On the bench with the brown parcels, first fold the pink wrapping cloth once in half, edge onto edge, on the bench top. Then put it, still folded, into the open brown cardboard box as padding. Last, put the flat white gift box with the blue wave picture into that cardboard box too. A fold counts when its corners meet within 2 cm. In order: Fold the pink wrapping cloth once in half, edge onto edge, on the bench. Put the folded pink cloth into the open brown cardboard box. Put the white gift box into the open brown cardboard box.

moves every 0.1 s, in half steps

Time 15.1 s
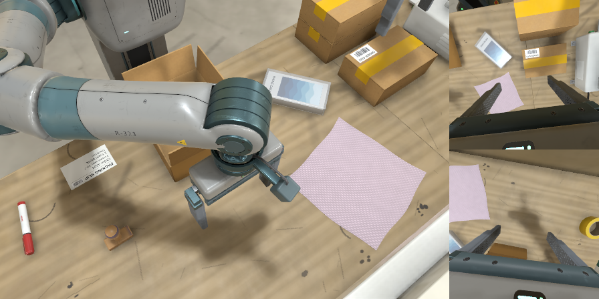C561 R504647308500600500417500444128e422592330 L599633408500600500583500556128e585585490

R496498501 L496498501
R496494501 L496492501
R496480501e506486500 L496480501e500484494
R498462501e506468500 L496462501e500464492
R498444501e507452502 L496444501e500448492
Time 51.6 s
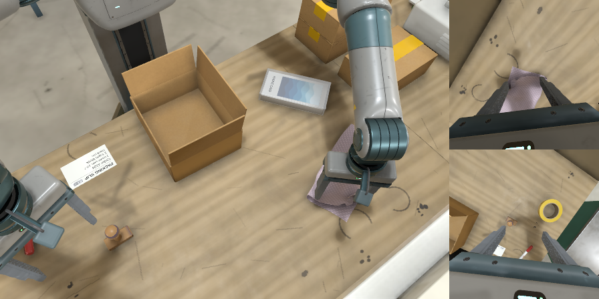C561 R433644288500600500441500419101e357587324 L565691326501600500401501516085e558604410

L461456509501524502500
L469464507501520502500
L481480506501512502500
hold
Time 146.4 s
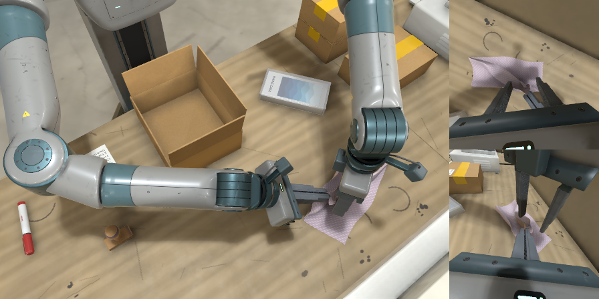C561 R557687325580557517521500402002e419634323 L566684322507600496460499409066e556596409

L504486507501506502507
L508476512503514503521
L511460524507526508500
L511456530509534510507
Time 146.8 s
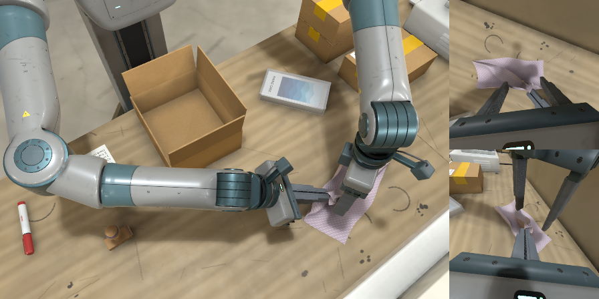C561 R557687325580557517521500402002e419634323 L567680324503600497451499413094e557595410

L511462530507540508500
L507474525506542505504
L504486520503544503500
L501492516502546501504
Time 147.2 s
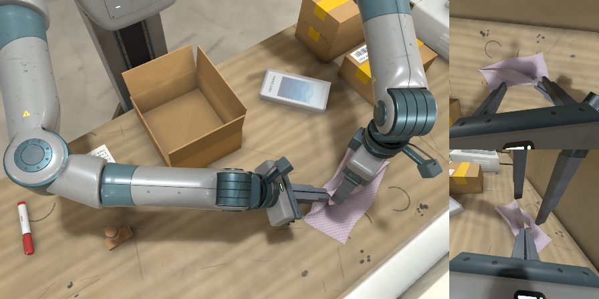C561 R557687325580557517521500402002e419634323 L569675328500600500430500428102e559594412

L500494515500546500500
L501496516500546500505
L501494516500546500500
L500496515500546500504
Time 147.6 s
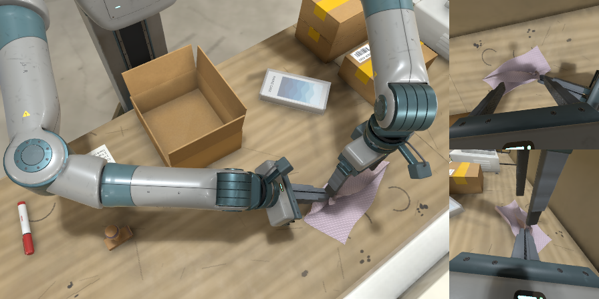C561 R557687325580557517521500402002e419634323 L569675331500600500413500451111e562593415

L498496515500546500500
L498498515500544500505
L499498517500544500500
L498500515500544500504
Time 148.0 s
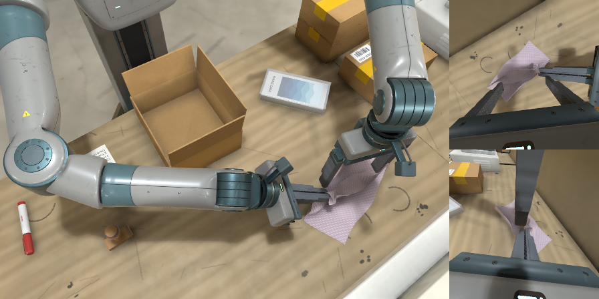C561 R557687325580557517521500402002e419634323 L569675333500600500403500476120e564593417

L498500515500546500500
R499496502 L500500513500546500504
R497488503501496496500 L500502513500546500500
R492476502503492491500 L500502513500544500504e502506501
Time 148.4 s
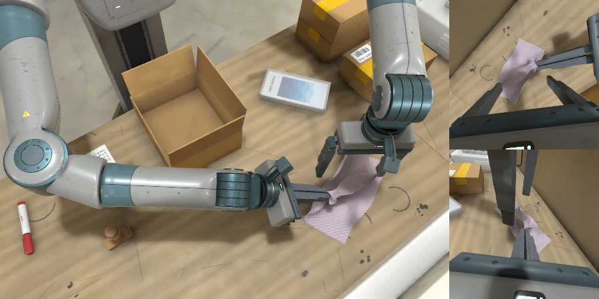C561 R557686325580556518522500403002e419634323 L569675335500600500400500504128e566594419

R488468502506488486500 L498504513500540500500e502504501
R488460502507486481500 L497508511500536500500
R488456502506486479500 L493528512500524500500
R488456502506484479500 L493550511
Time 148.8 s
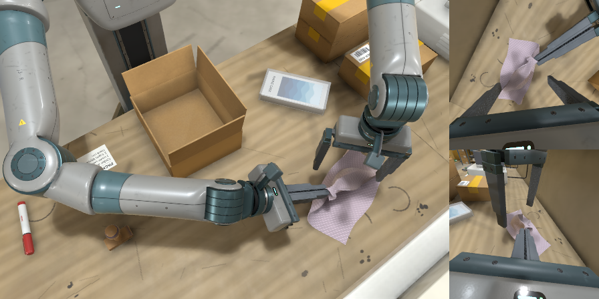C561 R555680325584547527530501405002e415641324 L569678336500600500403500523128e567594421

R488456502506484479500 L490568509
R487458504506484479500 L491572505
R488462503505486482500e501528510 L490566503
R488468503504490486500 L490556503
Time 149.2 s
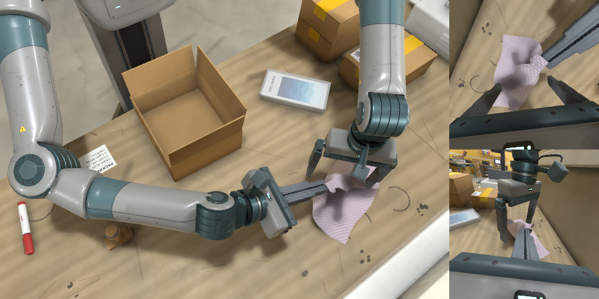C561 R553673325586537536539500408002e413648325 L567691337500600500403500523128e568600420

R492478502503494491500 L494534502
L497516503
hold
R501496502500498500500
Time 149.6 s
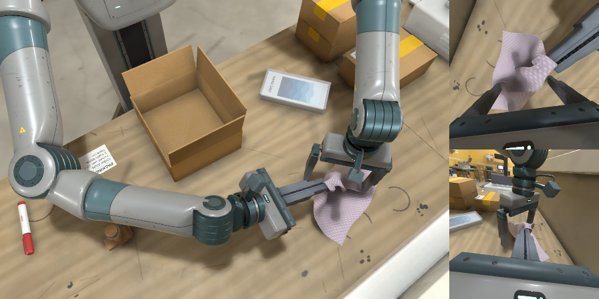C561 R552671325586534538540500409002e413649326 L567694337500600500403500523128e568603419

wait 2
R499498502
hold
R499498502498500499500
R499498502481494493500
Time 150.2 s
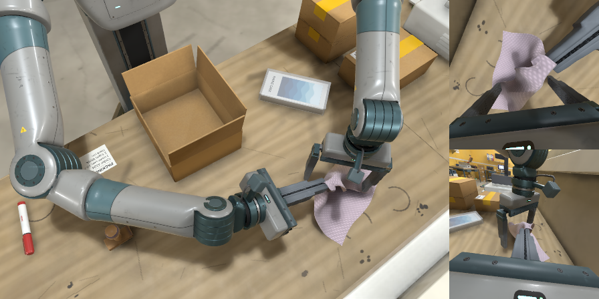C561 R553671325586534538541500409002e413649326 L567694337500600500403500523128e568603420

R499498502462484484500
R499498502438474473500
R499500502423468466500e514522512
R499498502413466461500
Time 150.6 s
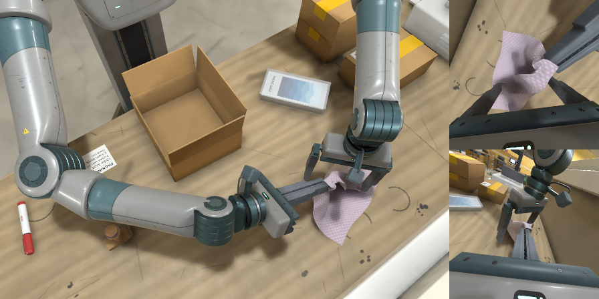C561 R553671325585534539550467420002e414651327 L567694337500600500403500523128e568603420

R499496502413466459500
R499498502423470465500e509518510
R499498502437476471500
R499498502461486482500
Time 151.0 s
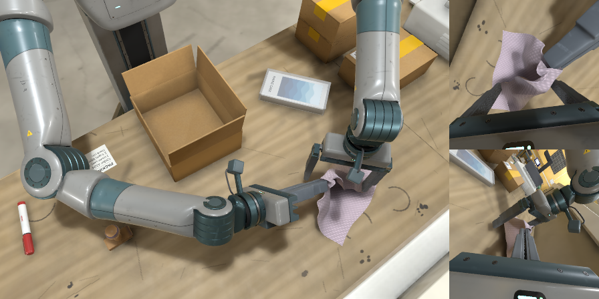C561 R553671325586534539550426455002e415654328 L567694337500600500403500523128e568603420

R499498502481492491500
hold
hold
hold
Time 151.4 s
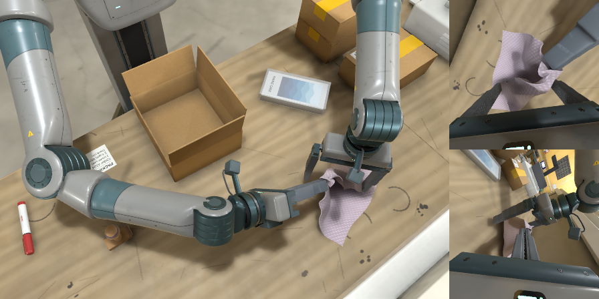C561 R553671325586534539548420463002e415655329 L567694337500600500403500523128e568603420

R499498502495500497500
R499498502476492488500
R499498502452482479500
R499496502430472469500e513512509
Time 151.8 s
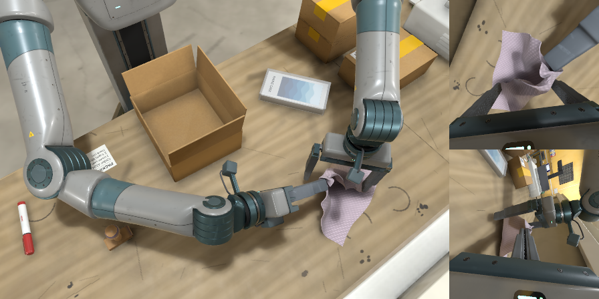C561 R553671325586534538543412481002e415656329 L567694337500600500403500523128e568603420

R499498502421468465500
R499498502426472468500
R499498502440476474500
R499498502464486484500
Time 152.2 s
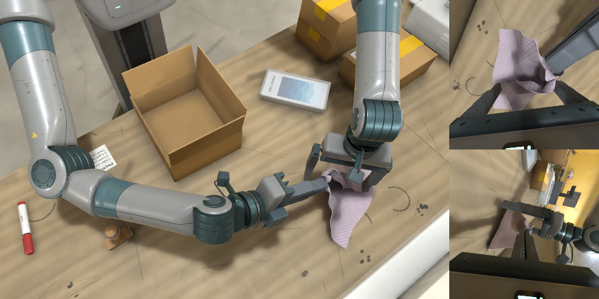C561 R553671325586534538526407525002e416658330 L567694337500600500403500523128e568603420

R498498501483492491500
hold
hold
R499496502
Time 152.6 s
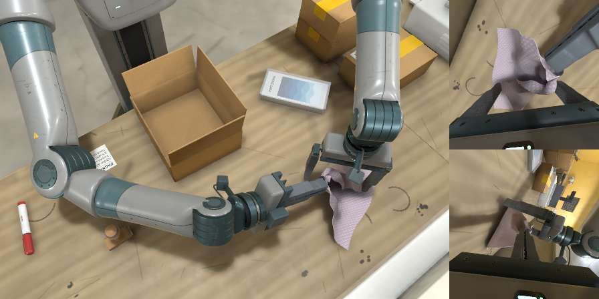C561 R553671325586534539523407529002e416659331 L567694337500600500403500523128e568603420

hold
R499496502498500501500
hold
hold
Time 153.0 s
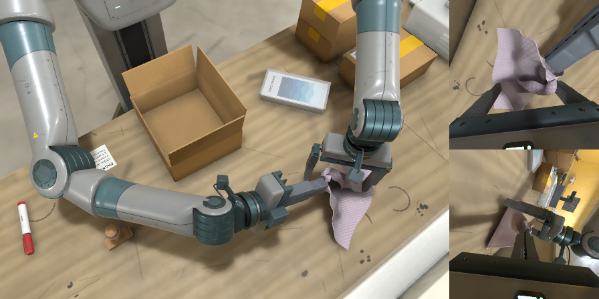C561 R553671325586534539524407530002e416659331 L567694337500600500403500523128e568603420

R499498502
hold
R499498502509504503500 L499488502
R499498502529512512500e503492497 L501466504
R499498502553522524500 L505436503
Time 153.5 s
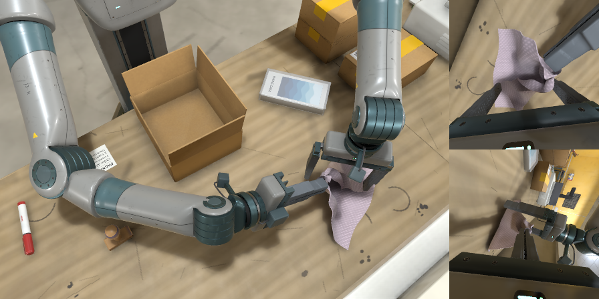C561 R553671325586534538528406520002e416659331 L567691337500600500403500523128e568602420

R498496501579532535500 L507410504
R499496502597538544500e502480491 L512398505500500500495
R498498501609542549500 L520396503498502501500
R499498502613544550500e500472487 L529412500496504499460
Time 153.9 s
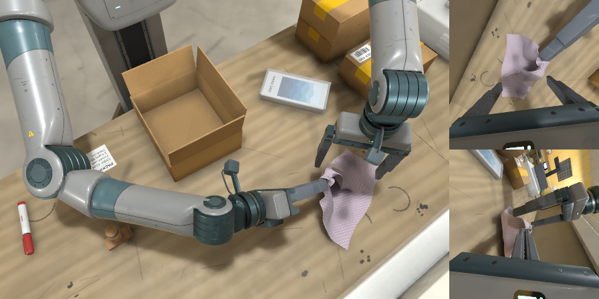C561 R553671325586534539549423460002e415655329 L570675337500600499403500524108e569594422

R499498502613546552500 L541440496490508495500
R499498502611546550500 L550466491485512492460
R498498501609542549500 L555486488482516489464
R499506502588536543500e504476493 L552492487481514491476
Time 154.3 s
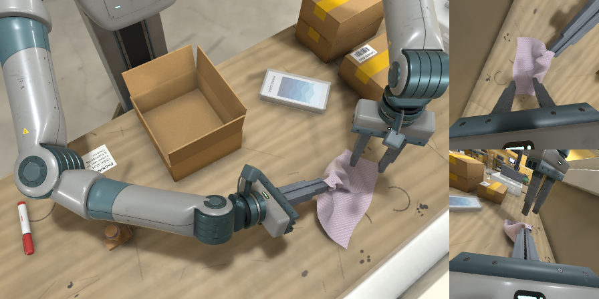C561 R553671325586534538546482413002e414651327 L578669335505599491405507531032e571590426

R499518502551528533500 L543496489485512492500
R499534502516520526500 L529498493490508495500
R497548503497514526500
R499552502491512526500
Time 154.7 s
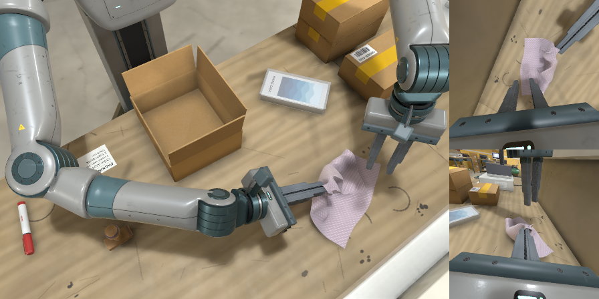C561 R553678326584544533536501407002e413646325 L583669334507599485407512534029e574591429

R498548501490512524500
R499534502492510517500e513468494
R496518501
hold
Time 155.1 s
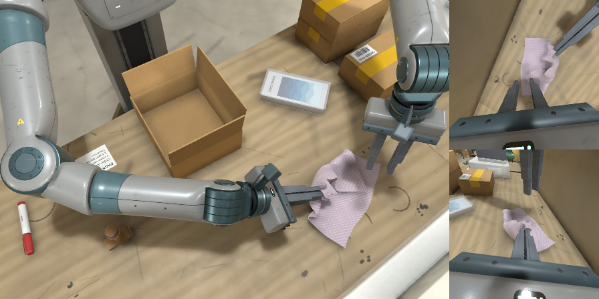C561 R553684325581553527531500405002e415640323 L584669334507599485407512534029e574591429

hold
hold
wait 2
L499502502500508500503
L499508504502516499506
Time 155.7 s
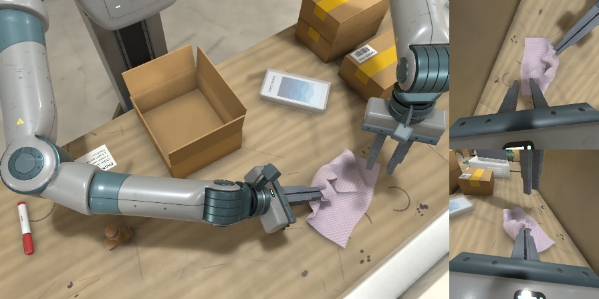C561 R553684325581553527531500405002e414640323 L583669334507599485407512535032e574591429

L500516506504528499500
L500522506506536500505
L500526506508542500500
L500526506508544500505
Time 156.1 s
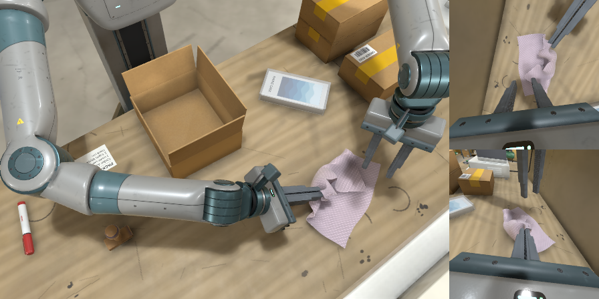C561 R553684325581553526531500405002e414640323 L584672335504599487416510553040e574594428

L498526507508544500500
L500528508508544500504
L500526508508546500500
L500528508510546499505
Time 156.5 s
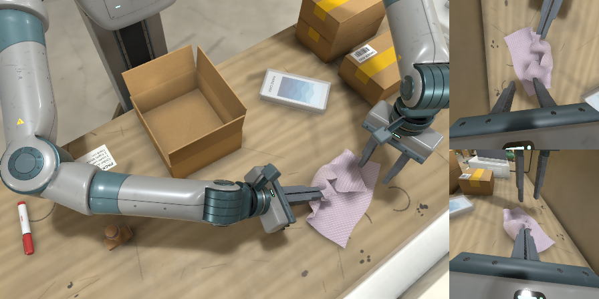C561 R553684325581553527531500405002e414640323 L584677335501600491433507574049e573599426

L500526508508546500500
L500526508508544500504
L501526510508542500500
L500524508508540498500
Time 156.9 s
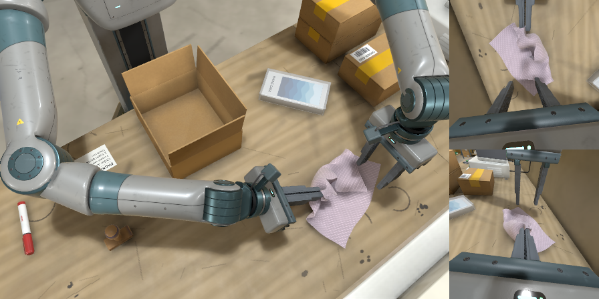C561 R553684325581553527531500405002e414640323 L584683337499600497456503590058e571603423

L500518506506534498500
L499514504504524499500
L499506504502514499500
L499502504502506499500
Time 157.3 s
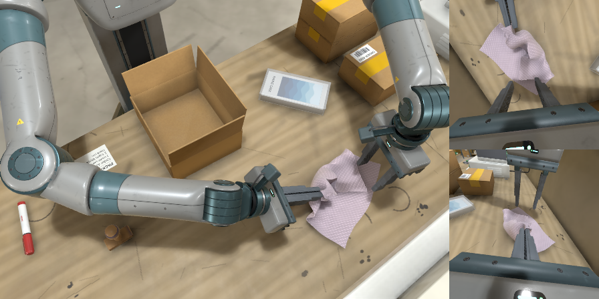C561 R553684325581553527531500405002e414640323 L585686337500600500471500596058e570605421

hold
hold
hold
L499514502500506500497
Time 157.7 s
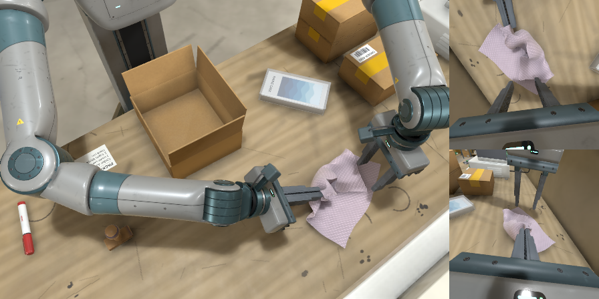C561 R553684325581553527531500405002e414640323 L585686337500600500472500596058e569605421

L501530504502514499500
L502546506502520499495
L502548506502520499500
L499540504502516499500
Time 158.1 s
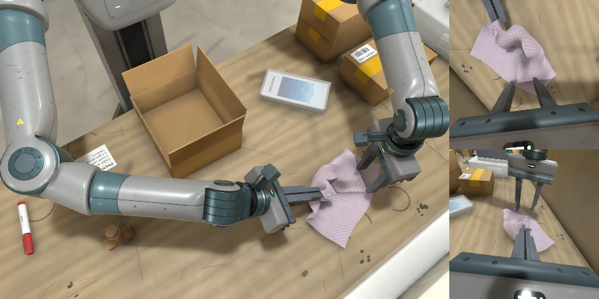C561 R553684325581553527531500405002e414640323 L585693338500600501483498598051e569609420

L499528504
L497520503
L499516502e488512487
L499516502
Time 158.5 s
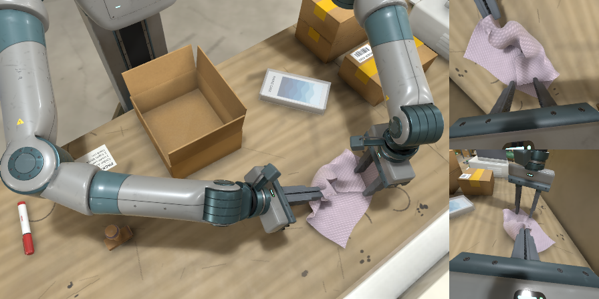C561 R553684325581553527531500405002e414640323 L585698338500600502485498599051e568612419

L499516502
L499516502
L497516503
hold
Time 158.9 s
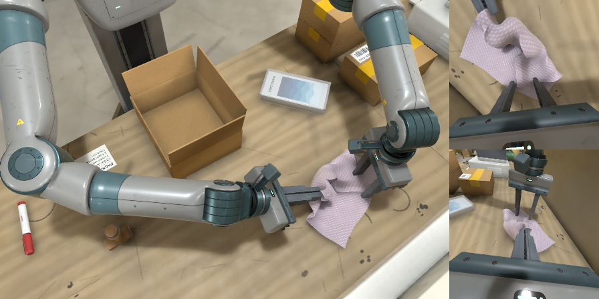C561 R553684325581553527531500405002e414640323 L585701338500600502485498599051e567613418

hold
hold
L499500504
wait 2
L498498507
L497498511500500500490
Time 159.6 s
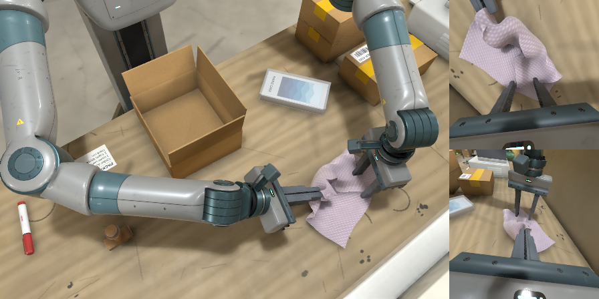C561 R553684325581553527531500405002e414640323 L585701338500600502485498599049e568614418

L498498513
L496498514500500500490
L496498514500500500490
L496498514500500500503
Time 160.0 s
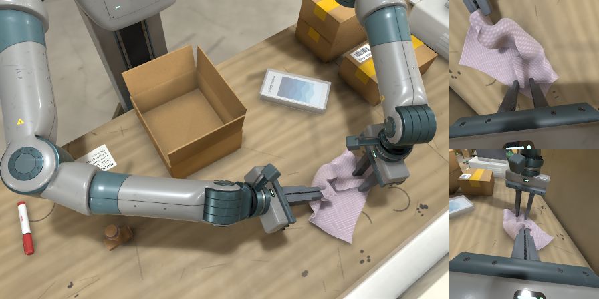C561 R553684325581553527531500405002e414640323 L585701340500600502485498599032e569613421

hold
hold
hold
L499498502502500499490
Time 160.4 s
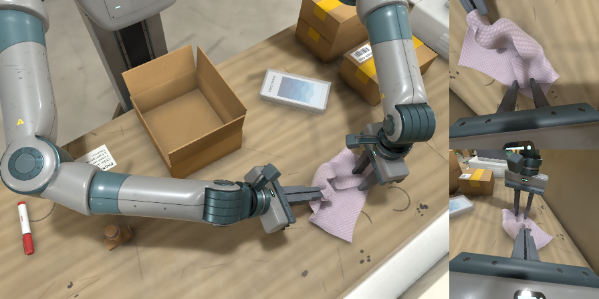C561 R553684325581553527531500405002e414640323 L585701341500600502485498599034e570613422

L499498502500500500490
hold
hold
hold
hold
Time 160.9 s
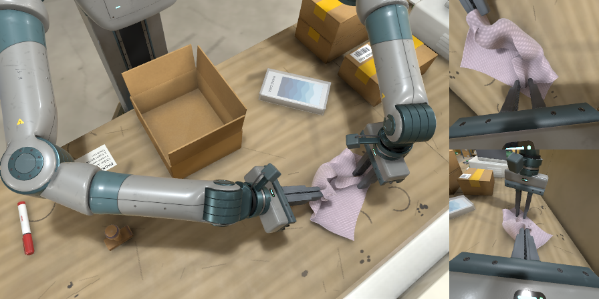C561 R553684325581553527531500405002e414640323 L585701341500600502485498599024e570613422

hold
L497496505500500500490
L498496507500500500490
L497496509500500500492
L497496511
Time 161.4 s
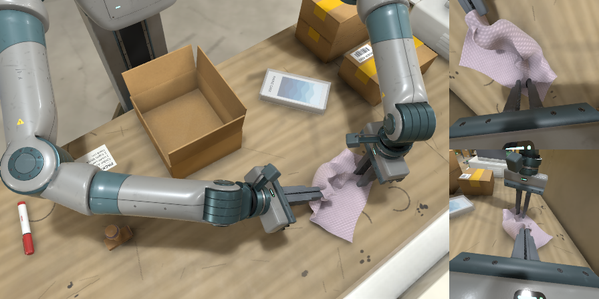C561 R553684325581553527531500405002e414640323 L585701341500600502485498599015e571612422

L497496511500500500493
L497498509500500500493
L498498507500500500493
hold
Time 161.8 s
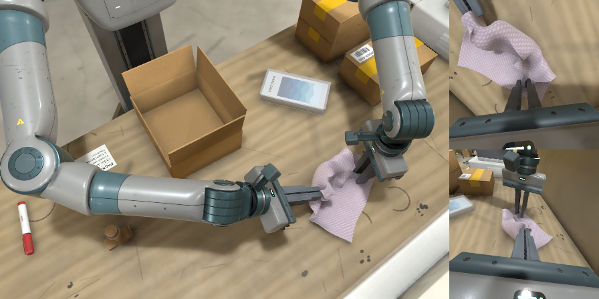C561 R553684325581553527531500405002e414640323 L585701342500600501485499599010e572612424

L499500504502500499495
hold
L499508502
L499498504500498500500
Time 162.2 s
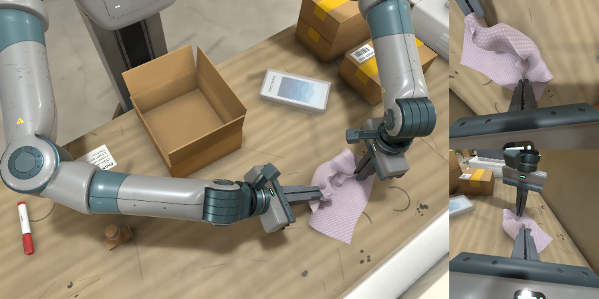C561 R552684325581553527531500405002e415640323 L585699343500600502485498599003e572611423

R501498502 L500486508498494499500
L501476510498490499500
L502468512496488499500
L501462510496488499500
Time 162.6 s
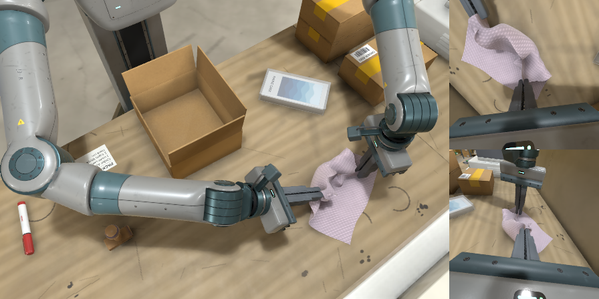C561 R553684325581553527531500405002e415640323 L585696344500600501480499598003e574609426

L501464510498488501500
L500476506
R498498501 L497488505500496500500
hold
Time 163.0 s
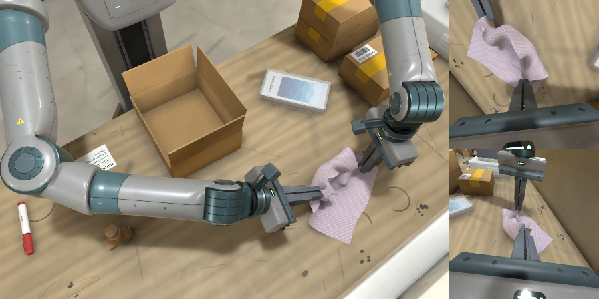C561 R553684325581553527531500405002e415640323 L585692345500600500475500597003e575606428

hold
hold
R495490506499496502500 L500482513500492500500
R493484511499492504500 L502468527500484500500
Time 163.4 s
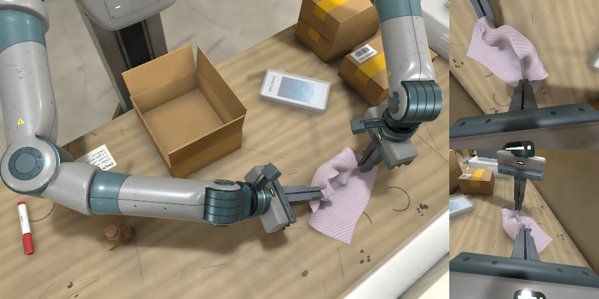C561 R553684326580553527532500405002e415640323 L585692345500600500474500597003e576605429

R491476513497486505500 L504450541500474500500
R490474515497484505500 L502444549500470500500
R490474515497484505500 L503438551500466500500
R490474515498484507500 L501438554501466502500e520458546
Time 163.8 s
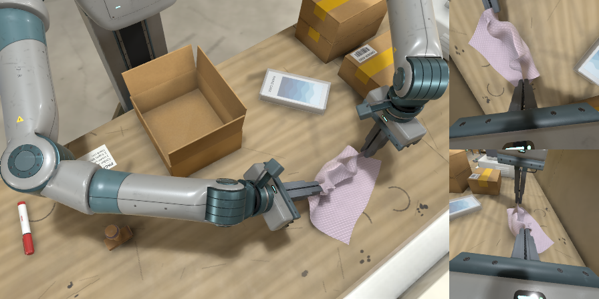C561 R551680328576556533540500408002e416637323 L586683353501600500459500591003e580599437

R488476516498484507500 L501442554501468502500
R489476518498484507500 L497446553501470502500
R487478519497484505500 L491452555500472500500
R487478519497484505500 L489454553500474500500
